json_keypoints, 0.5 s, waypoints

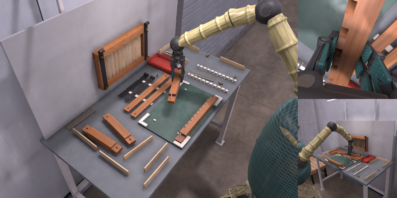R 804 -63 118, -11 -1 -99, 82 57 -9, 40. Base. Camera -43 875 1127, 56 -46 -69, -64 -77 0
{"arm": {"points": [817.3, -61.7, 237.6, 780.1, -79.6, 121.0, 828.8, -45.5, 115.5]}, "base": [0.0, 0.0, 0.000]}

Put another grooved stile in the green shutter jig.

{"arm": {"points": [790.8, 42.5, 225.0, 750.7, 34.2, 109.4, 798.3, 47.4, 102.7]}}
